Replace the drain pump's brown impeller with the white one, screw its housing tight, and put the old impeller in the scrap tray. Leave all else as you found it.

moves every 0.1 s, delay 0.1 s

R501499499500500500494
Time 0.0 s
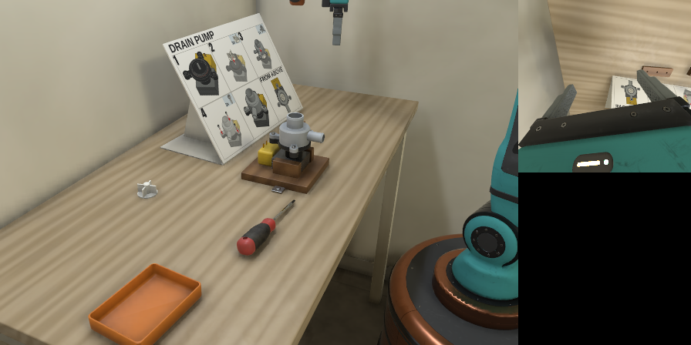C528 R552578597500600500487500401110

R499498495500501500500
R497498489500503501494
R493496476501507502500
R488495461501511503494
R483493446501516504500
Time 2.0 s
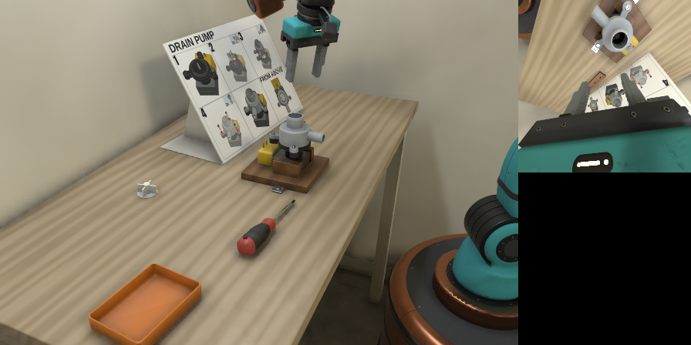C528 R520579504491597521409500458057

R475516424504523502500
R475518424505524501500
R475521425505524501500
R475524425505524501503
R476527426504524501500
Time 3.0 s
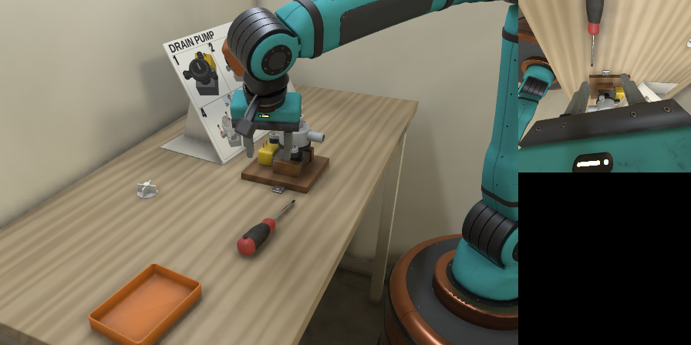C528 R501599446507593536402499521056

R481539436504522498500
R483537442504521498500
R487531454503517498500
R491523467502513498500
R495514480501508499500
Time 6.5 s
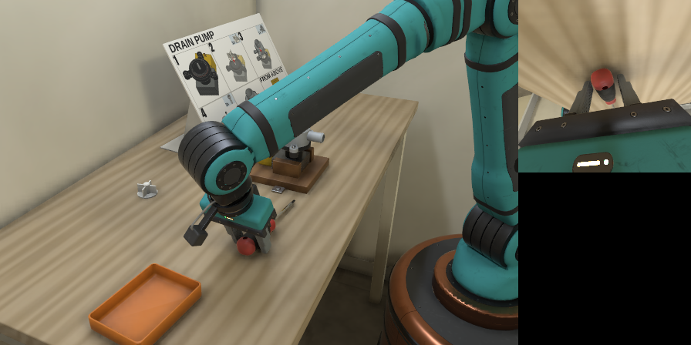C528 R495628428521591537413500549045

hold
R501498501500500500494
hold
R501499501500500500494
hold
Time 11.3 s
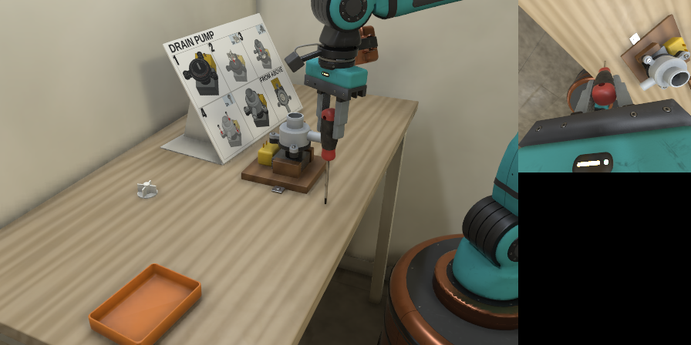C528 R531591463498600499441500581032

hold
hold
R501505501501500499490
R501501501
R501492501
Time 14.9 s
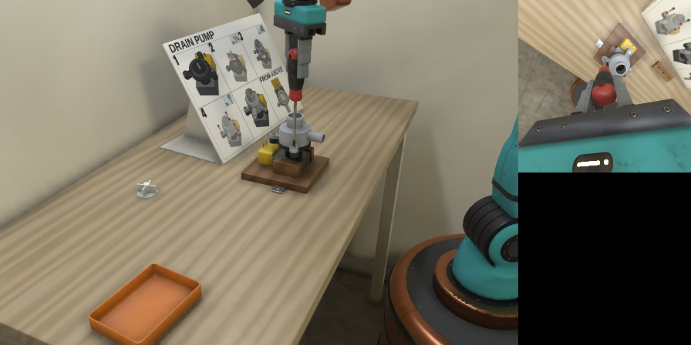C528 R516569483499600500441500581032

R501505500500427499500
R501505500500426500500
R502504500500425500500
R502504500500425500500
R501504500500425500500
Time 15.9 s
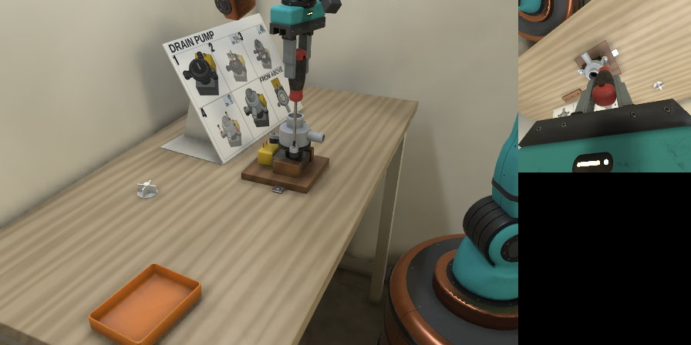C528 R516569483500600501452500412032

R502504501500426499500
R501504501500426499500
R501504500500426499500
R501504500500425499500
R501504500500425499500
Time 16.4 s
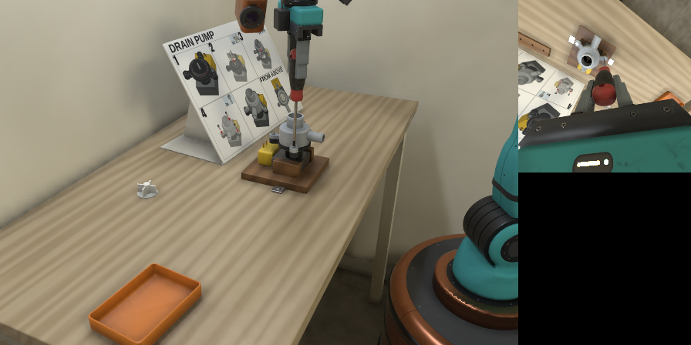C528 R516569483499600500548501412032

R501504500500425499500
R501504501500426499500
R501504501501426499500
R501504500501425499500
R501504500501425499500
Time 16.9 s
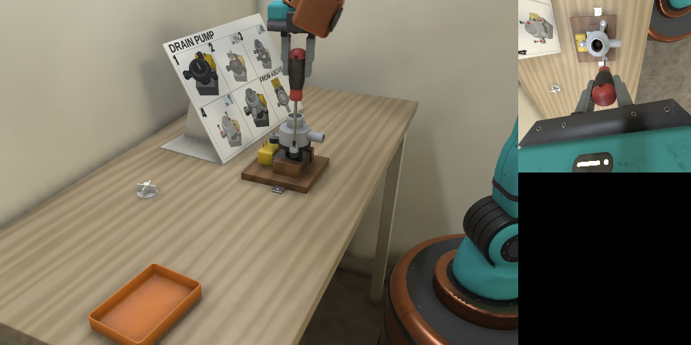C528 R517569483499600500600501495032

R501504500501425499500
R501504500501426499500
R501501500501440499500
R501495500501462499500
R501493500501496499500
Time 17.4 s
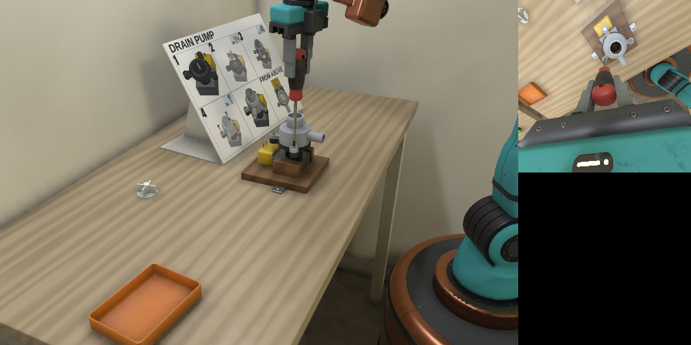C528 R517569483499600500562501578032

R501492500500529499500
R502494500500554500500
R501497500500567500500
R501498500500572500500
R501498501500574501500
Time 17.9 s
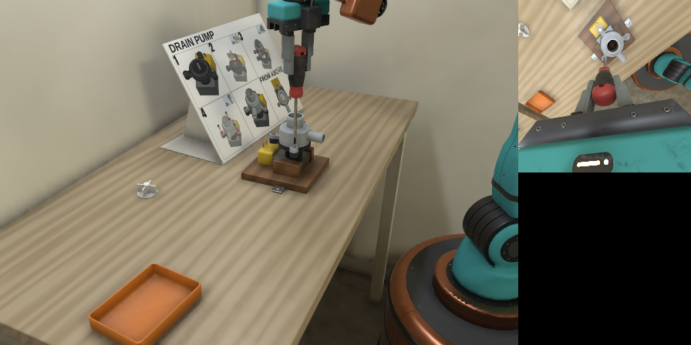C528 R517567483500600501591499541032

R501498501500575501500
R501498501500575501500
R501499500500575501500
R501499500500574501500
R501499500500574501500
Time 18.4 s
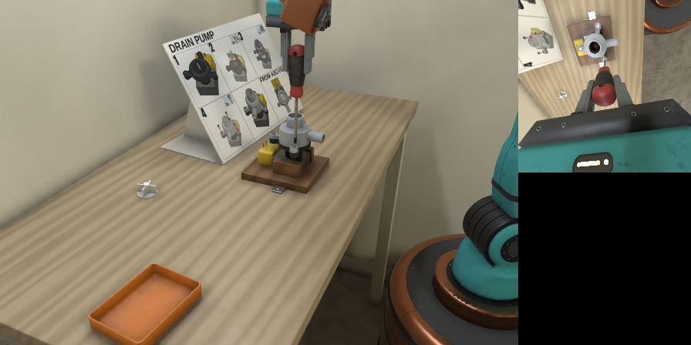C528 R516567483501600501582500443032

R501498500500574501500
R501498500500574501500
R501499500500574501500
R501499500500575500500
R501499500501575500500
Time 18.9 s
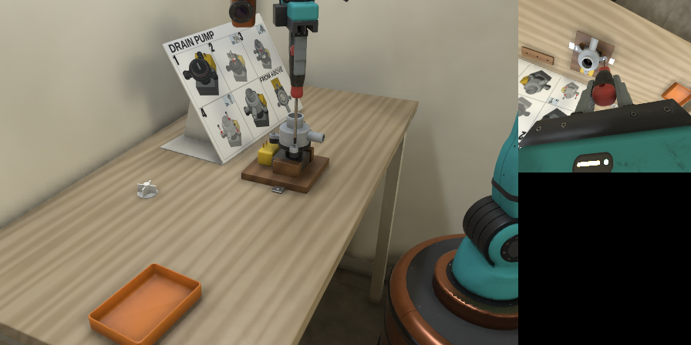C528 R516567483500600500495500400032

R501499501501575500500
R501498501501574500500
R501498500501574500500
R501498500500573500500
R501499500500556500500
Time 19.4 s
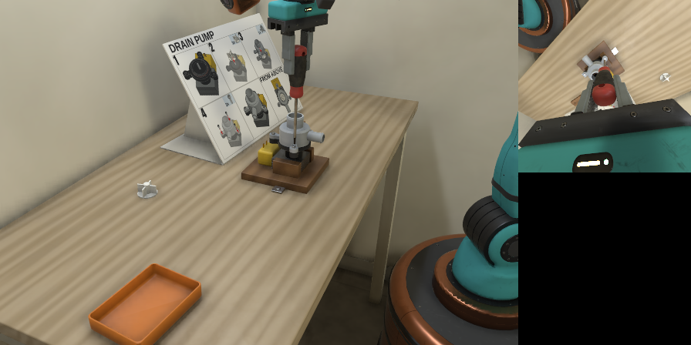C528 R516567483500600500412500452032

R501499500500534500500
hold
hold
hold
hold
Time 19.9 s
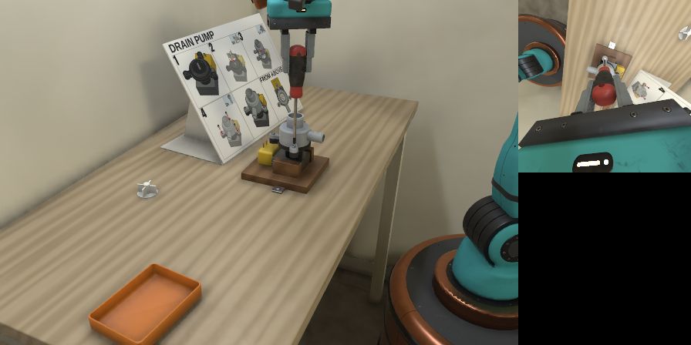C528 R516567483500600500401500490032

R501499501500523500500
R501499501500545500500
R501500501500565500500
R501500500500571500500
R501503500500559499500
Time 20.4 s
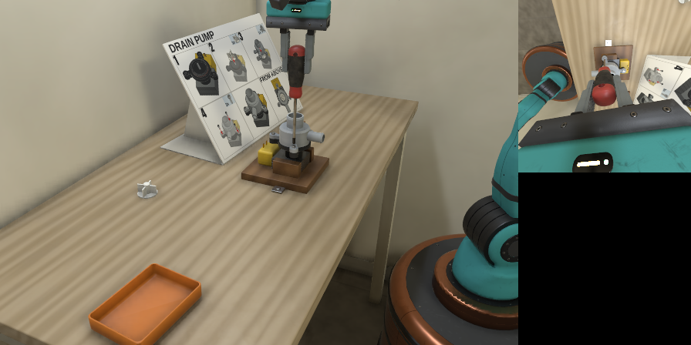C528 R516567484499600499411500545032

R501506500500537499500
R501507500500503499500
R501505500500470500500
R501502500500445500500
R501502501500432500500
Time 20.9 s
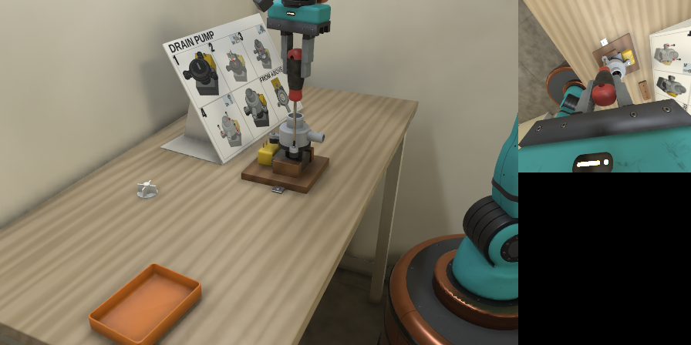C528 R516569483500600500413500549032

R501502501500426500500
R502502501500425500500
R502502500500424500500
R501502500500425500500
R501502500500425500500
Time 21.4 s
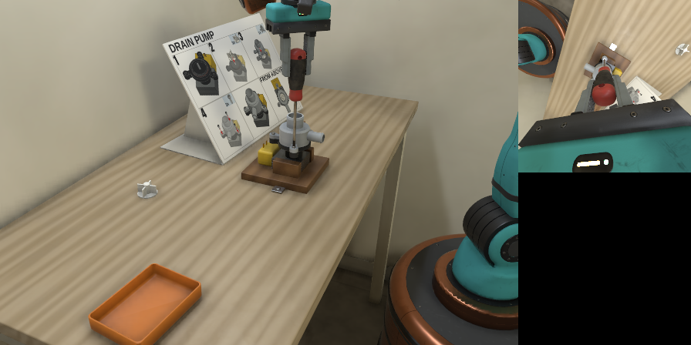C528 R516569483500600500412500452032

R501502501500425500500
R501502501500424500500
R501502501500424500500
R501502501500424500500
R501502501500425500500
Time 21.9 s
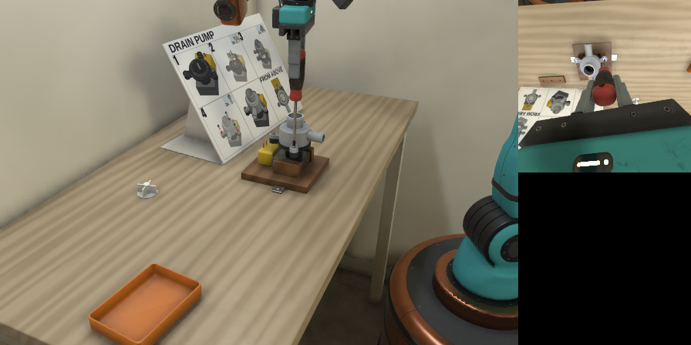C528 R516569483500600500494500400032

R501503501500425500500
R501503500500425500500
R501503500501424500500
R501503500501424500500
R501503500500424500500
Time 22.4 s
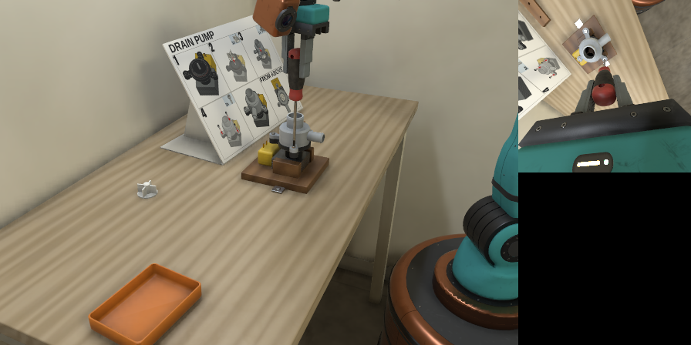C528 R516569483500600500582500443032

R501503501500425500500
R501503501500425500500
R501503500501425500500
R501503500501424500500
R501503500501424500500
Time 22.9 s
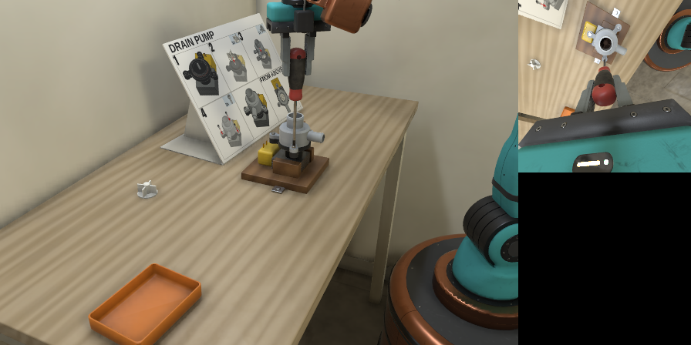C528 R516569483499600500592501540032

R501500500501435500500
R501496501501456500500
R501493500501488500500
R501493501500523500500
R501494501500550500500
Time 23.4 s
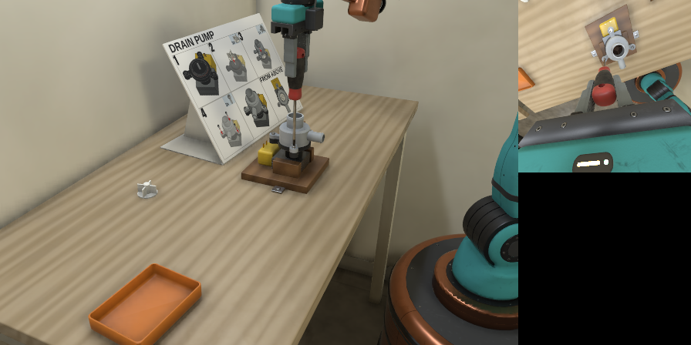C528 R516567483500600500563500578032

R501497500500566500500
R501498500500571500500
R501498500500573501500
R501498501500574501500
R501498501500574501500
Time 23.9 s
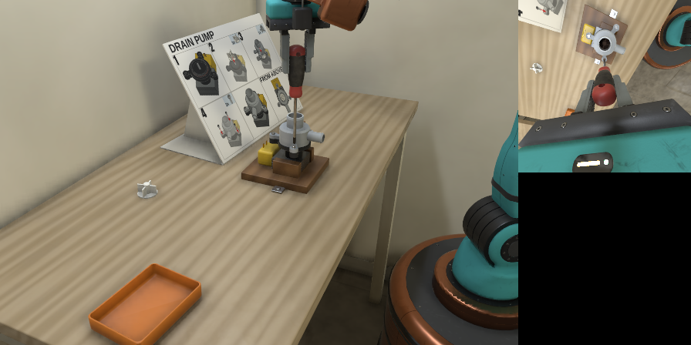C528 R516567484500600501600500495032

R501499501500575501500
R501499500500574501500
R501499500500574501500
R501498500500574501500
R501498500500575501500
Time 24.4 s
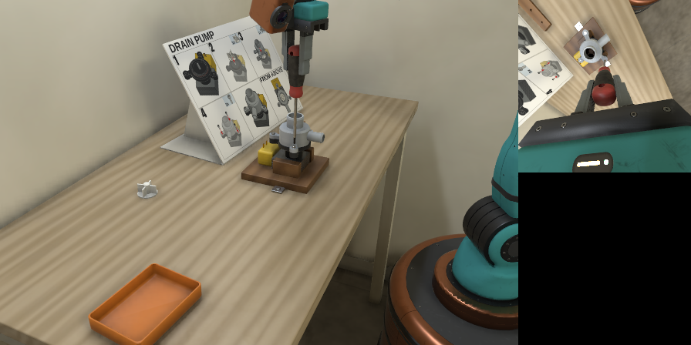C528 R516567484501600500548500413032

R502498500500575501500
R502499500500575500500
R502499500500574500500
R501499501500574500500
R501499501501574500500
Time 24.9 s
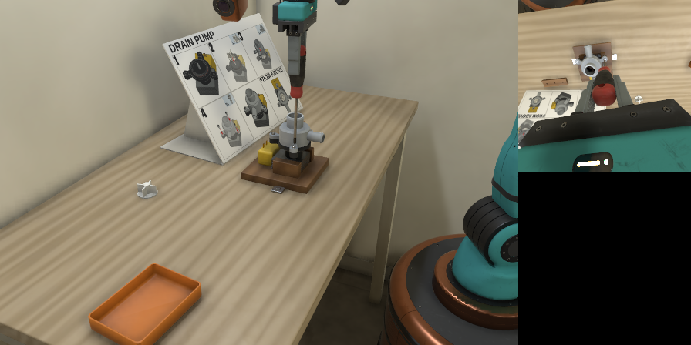C528 R516567484501600499451500413032

R501498500501575500500
R501499500501574500500
R501499500501560500500
R501499500500538500500
hold
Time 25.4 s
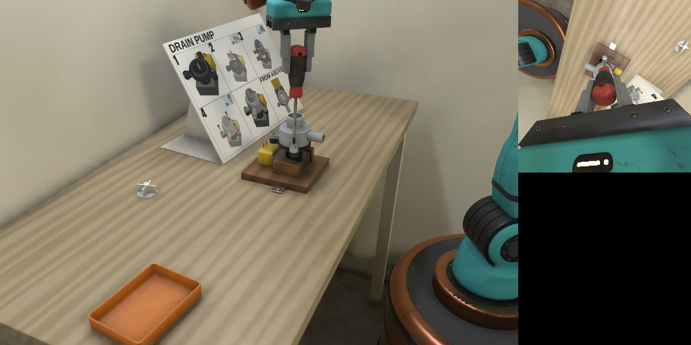C528 R516567484500600500401500484032

hold
hold
hold
R501499500500504500500
R501499500500523500500
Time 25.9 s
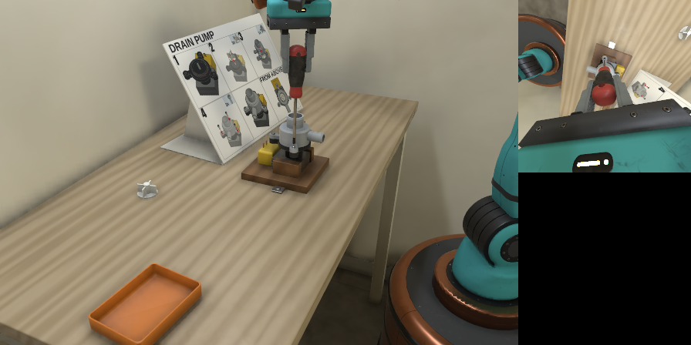C528 R516567484500600500401500490032

R501499500500545500500
R501499500500563500500
R501500500500570499500
R501503500500559499500
R501507500500538499500
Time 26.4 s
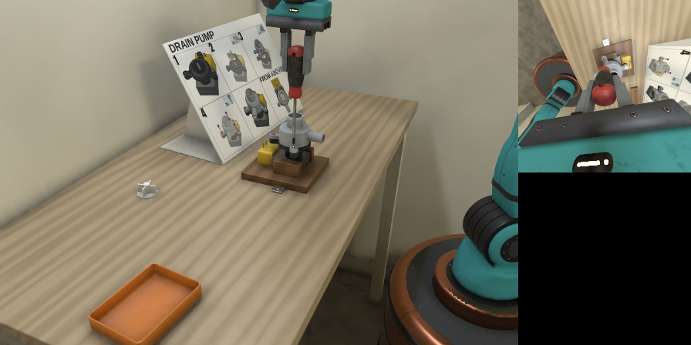C528 R516567484500600500420500560032

R501507500500504500500
R501504500500470500500
R501503501500445500500
R501503501500431500500
R501503501500426500500
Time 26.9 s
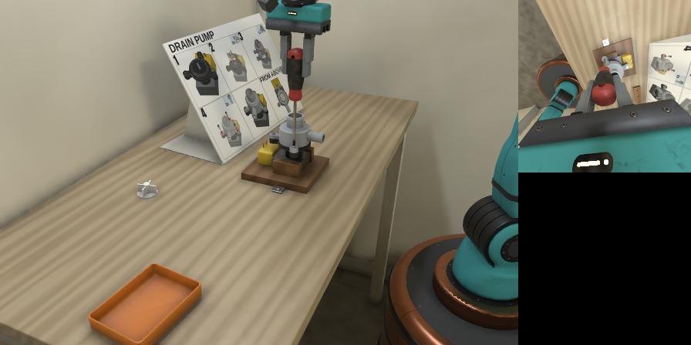C528 R516568484500600499405500532032

R502503501501425500500
R501503500501425500500
R501503500501425500500
R501503501500424500500
R502503501500424500500
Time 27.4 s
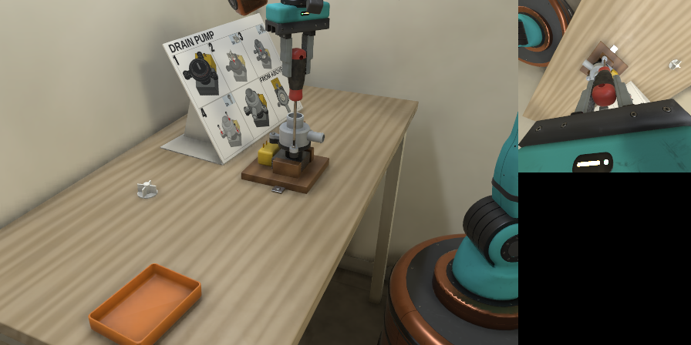C528 R516568483500600500423500436032

R502503501500424500500
R502503501500424500500
R501503501500425500500
R501502501500425500500
R501503501500425500500
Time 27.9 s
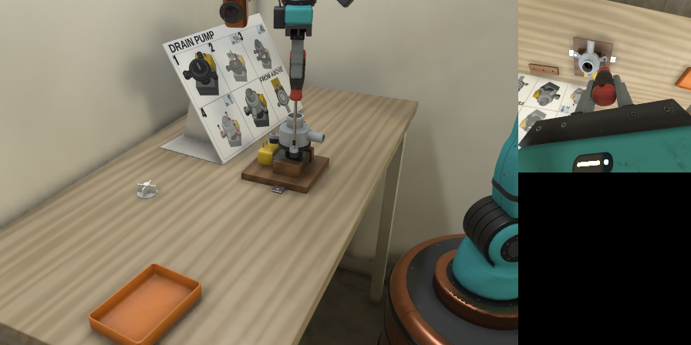C528 R516568483500600500514500401032

R501503500501424500500
R501503500501424500500
R501503500501424500500
R501503501500425499500
R501503501500425499500
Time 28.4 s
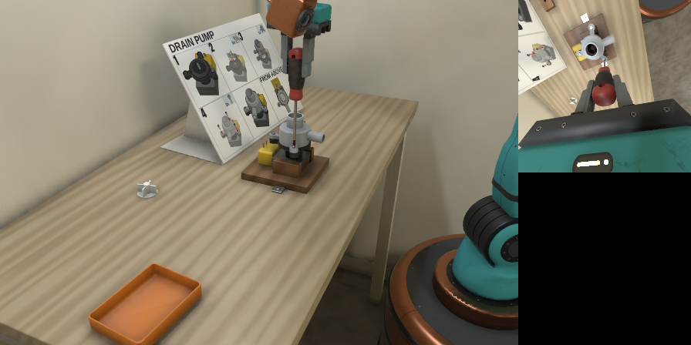C528 R516568483500600500592500460032

R501503500500424499500
R501503500501424500500
R501503500501424500500
R501503500500424500500
R501501500500435499500
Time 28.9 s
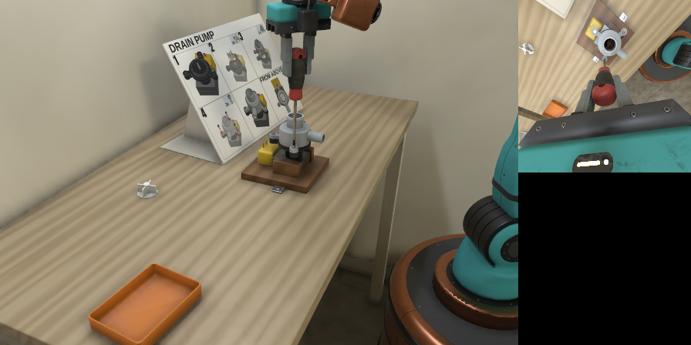C528 R516568483499600500582501558032

R501496500500456499500
R501493500501488500500
R502493500500523500500
R502494500500550500500
R501496500500565500500
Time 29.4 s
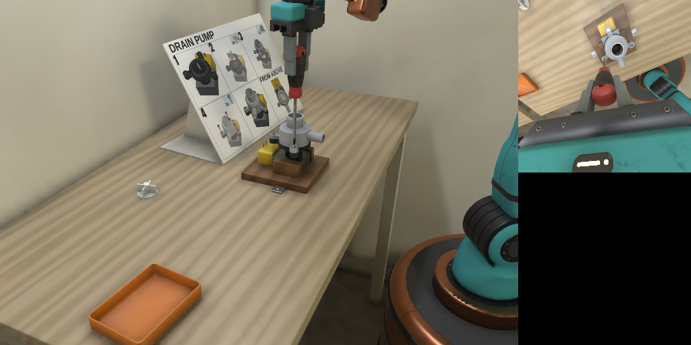C528 R516567483500600500574500567032

R500498501500571500500
R501498501500574501500
R501498501500574501500
R501498500500575501500
R501499500500574501500
